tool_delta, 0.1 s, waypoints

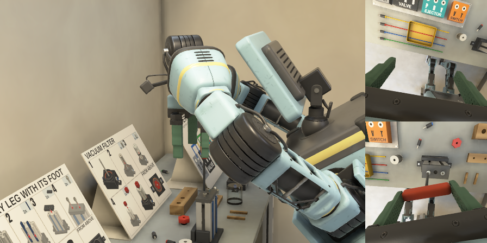R 56 395 1447, -3 100 -5, 0 5 100, 84. L 2 294 1118, 0 100 0, 27 0 96, 110. Base. Camera 679, 0 21 98, 100 2 0

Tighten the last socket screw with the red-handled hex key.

R499501502500500500490 L500500500500500500500 B500500500
